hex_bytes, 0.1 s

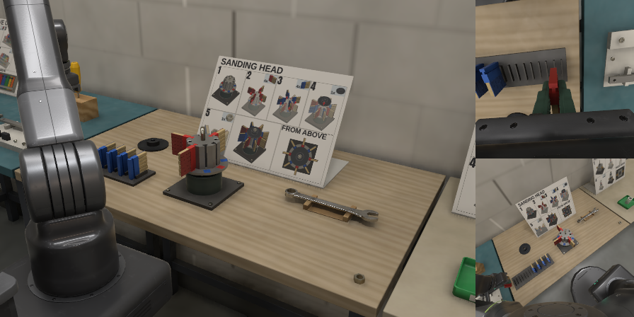R -484 472 1299, 0 100 0, -84 0 55, 11. Base. Camera 603, 0 42 91, 100 -1 0

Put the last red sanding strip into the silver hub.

7D870E7887FE7FF8BCFFF800800800
